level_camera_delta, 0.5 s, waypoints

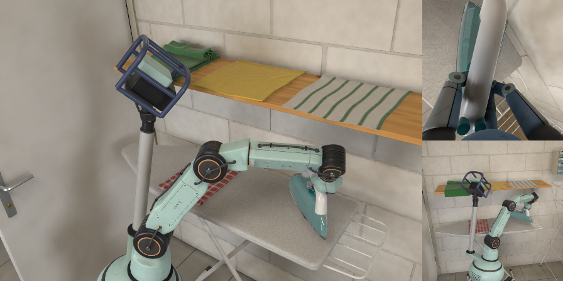R 322 843 1060, 9 84 54, 98 1 -19, 23, tips 0 -11 139, -21 -4 132, 17 -20 130. Camera 1866, -4 50 86, 100 7 0

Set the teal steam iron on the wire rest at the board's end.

R562503445499538503509t500508495i489485482m508501493
